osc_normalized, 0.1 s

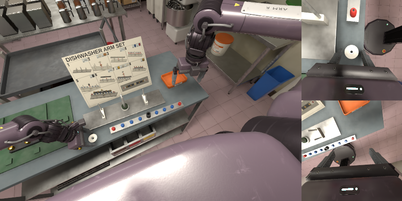R 419 -331 1023, -1 0 -100, -26 -97 0, 110. L 410 179 814, -1 -37 -93, -100 0 0, 60. Base. Camera 119 -27 1479, 49 -21 -85, -39 -92 0

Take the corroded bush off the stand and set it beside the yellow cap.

[0.000, 0.000, 0.000, 0.000, 0.000, 0.000, -1.00, 0.002, -0.008, 0.101, 0.000, 0.000, 0.000, -0.09, 0.000, 0.000, 0.000]
